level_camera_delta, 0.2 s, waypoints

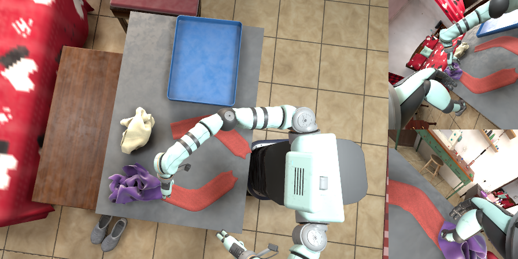R -107 1114 -107, 0 100 0, -19 0 -98, 34, tips 13 17 104, 18 63 105, 4 65 105. L 121 946 -264, 0 100 -1, 86 0 -52, 34, tips 13 -17 104, 18 -63 105, 4 -65 105. Base. Camera 2034, 0 99 12, 100 0 0

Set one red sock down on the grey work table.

R498506499500499501501t499497500i500502500m500500500 L504518528501516500501t500503500i500498500m500500500
